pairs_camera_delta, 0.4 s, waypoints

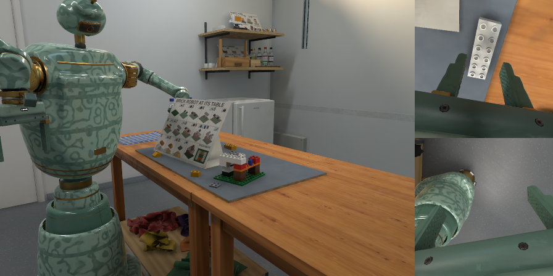R -463 33 773, 1 98 20, -46 18 -87, 110. L -135 -31 1723, 2 98 19, -54 -15 83, 45. Base. Camera 386, -1 -98 -20

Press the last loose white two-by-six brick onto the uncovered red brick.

R: position x=+0 y=+0 z=+0 | L: position x=+0 y=+43 z=+4 rotation rx=+0.0 ry=+0.0 rz=+0.1 | base forward=+0 left=+0 turn_left=+0.0
